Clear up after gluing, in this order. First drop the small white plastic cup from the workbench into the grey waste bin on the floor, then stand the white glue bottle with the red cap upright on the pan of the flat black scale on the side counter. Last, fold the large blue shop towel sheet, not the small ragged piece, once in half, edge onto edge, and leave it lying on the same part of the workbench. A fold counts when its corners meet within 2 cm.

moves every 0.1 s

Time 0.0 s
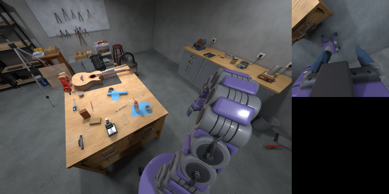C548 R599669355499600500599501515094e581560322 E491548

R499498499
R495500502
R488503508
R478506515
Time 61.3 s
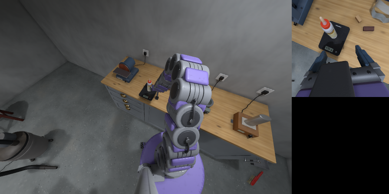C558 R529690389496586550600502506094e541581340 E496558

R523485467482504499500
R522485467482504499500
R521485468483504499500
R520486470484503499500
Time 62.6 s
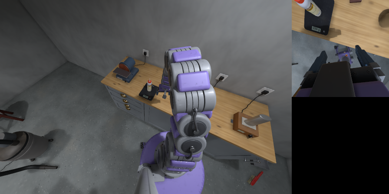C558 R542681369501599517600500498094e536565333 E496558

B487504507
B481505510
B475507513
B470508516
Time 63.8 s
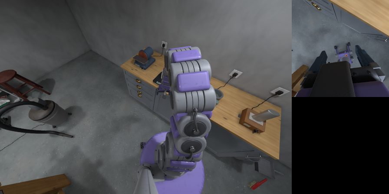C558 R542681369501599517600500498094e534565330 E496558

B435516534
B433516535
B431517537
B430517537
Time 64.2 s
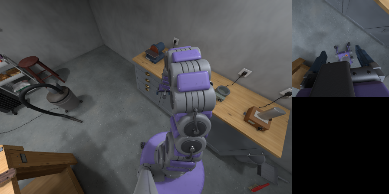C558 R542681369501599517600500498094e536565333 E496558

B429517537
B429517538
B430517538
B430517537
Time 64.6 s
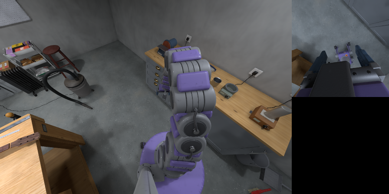C558 R542681369501599517600500498094e537565333 E496558

B431517536
B432517536
B434516535
B437516534
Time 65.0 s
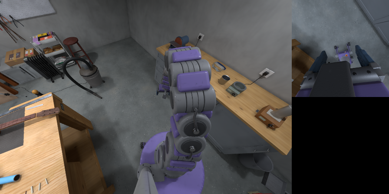C558 R542681370501599517600500498094e537565334 E496558

B439515533
B442514530
B445514529
B450513527
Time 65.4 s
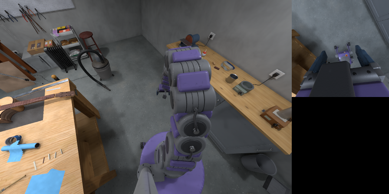C558 R542681370501599517600500498094e535565331 E496558

B454512525
B458510522
B463509519
B468509517
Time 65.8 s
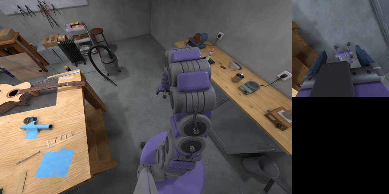C558 R542681370501599517600500498094e537565334 E496558

B473507514
B478506512
B484504509
B490503506
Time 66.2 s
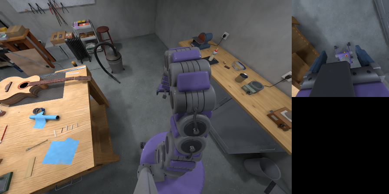C558 R542681370501598517600500498094e537565334 E496558

B495502503
B497503501
B492508503
B485516507
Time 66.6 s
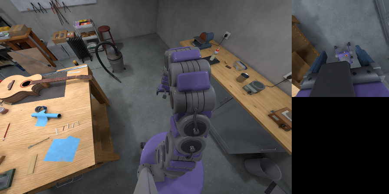C558 R541682369500599517600500498094e535565332 E496558

B477524510
B470531512
B464536515
B460540517
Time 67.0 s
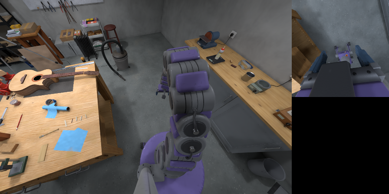C558 R539682369500599517600500498094e532565332 E496558

B456543518
B454545520
B453546520
B453546520
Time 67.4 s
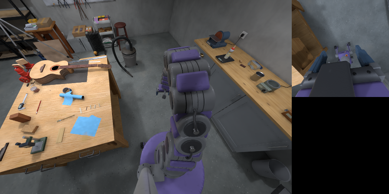C558 R541681369501599517600500498094e532565330 E496558

B454544519
B457542518
B462538516
B468533514
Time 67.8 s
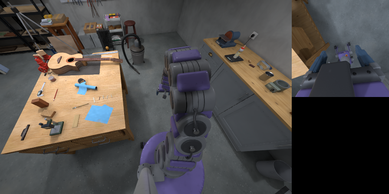C558 R542681370501598517600499498094e537565334 E496558

B473527512
B480519509
B488512505
B495506502
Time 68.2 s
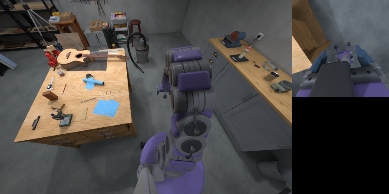C558 R544681370501598517600499498094e540565335 E496558

B499505501
B500511501
B500520503
B500529504
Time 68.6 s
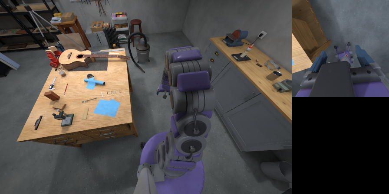C558 R541682369500599517600501497094e532565333 E496558

B499538505
B498544506
B498550507
B498554507
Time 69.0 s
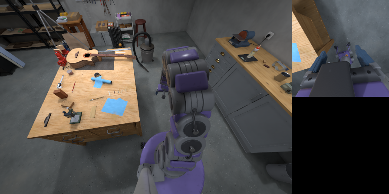C558 R539681369501599517600500498094e531565333 E496558

B498558508
B497562509
B497566510
B497568510
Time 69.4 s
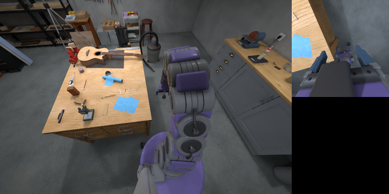C558 R540682369500599517600500498094e529565333 E496558

B497570510
B497570510
B498568509
B498566509
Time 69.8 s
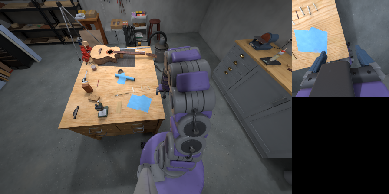C558 R541681369501599517600500498094e535565333 E496558

B497563509
B497559508
B498554508
B498548507
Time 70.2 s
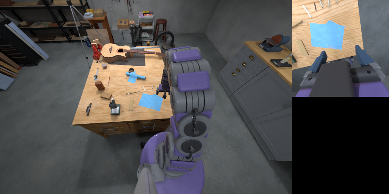C558 R542681369501599517600500498094e537565334 E496558

B498541506
B499534505
B499526504
B499518502
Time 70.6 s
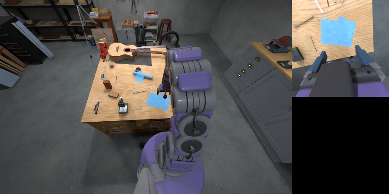C558 R544681369501599517600500498094e540565333 E496558

R503499499 B500510501
hold
hold
hold
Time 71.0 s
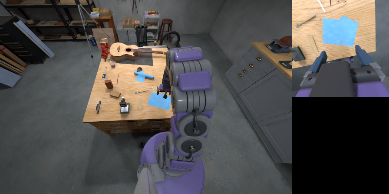C558 R544681369501599517600500498094e539565333 E496558

hold
hold
R503506500499502500495
R510516501498505500500
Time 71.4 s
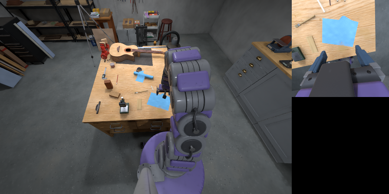C558 R543683370501599517600500496093e536566335 E496558

R517527504496507501495
R522535504495509501495
R525539504495510501500
R526540504495511501495
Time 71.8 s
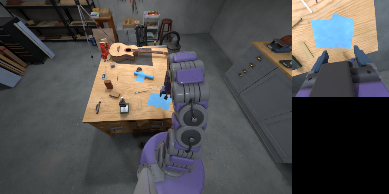C558 R551697372501600509599500484084e543579344 E496558

R525541504494512502500
R523543503494512502495
R519542504496509501500
R513539501498505500495
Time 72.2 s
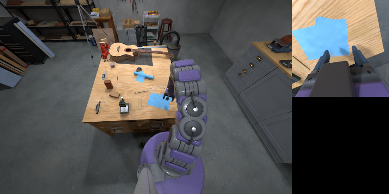C558 R560714374500600501595500469074e552597354 E496558

R507531499
R503521498501501500495
R501510498
R500502499501500500495
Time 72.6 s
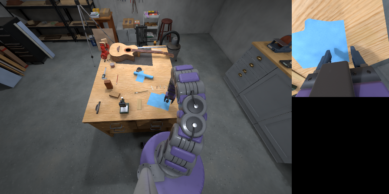C558 R563727374500600499594500465064e555607356 E496558

hold
R499498499500500500495
hold
R500498500500500500495
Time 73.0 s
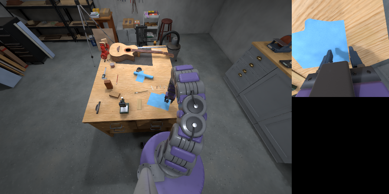C558 R563727374500600500594500465054e555607356 E496558

hold
R500499499501500500495
hold
R499498499500500500495
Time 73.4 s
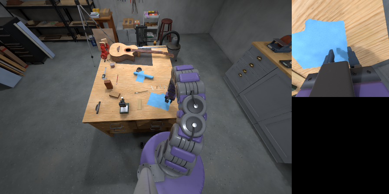C558 R563727375500600500594500465044e555607356 E496558

hold
R500499499500500500495
hold
hold
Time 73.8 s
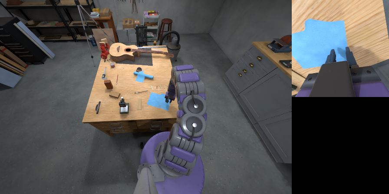C558 R563727375500600500594500465034e555607356 E496558

R501504500
R501510501
R501512501
R501511501500500500497
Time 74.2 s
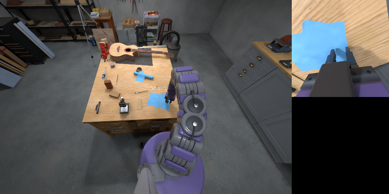C558 R563731375500600500594500465034e556611357 E496558

R501510499
R500508498
R499504498
hold
